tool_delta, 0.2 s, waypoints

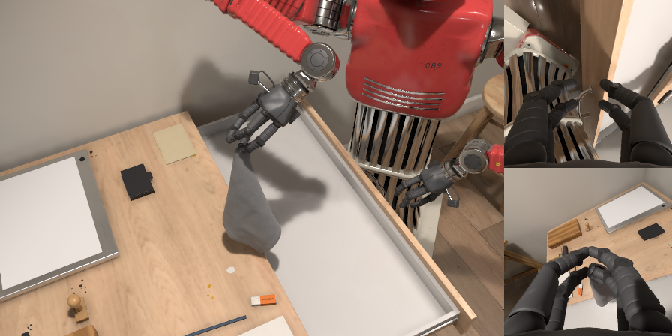R -64 789 743, -73 59 -34, -17 33 93, 0, tips 18 -3 147, 18 6 149, -18 13 146, -18 -3 148. L 390 1186 873, -58 81 6, -78 -53 -34, 33, tips 19 25 147, 18 -25 146, -18 -25 147, -18 25 146. Camera 1793, -3 76 65, 100 4 0

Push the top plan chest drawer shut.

R527482528494502501500t500530480i500456466m500459473r500542467 L474492515500500500499t500500500i500500501m500500501r500500501
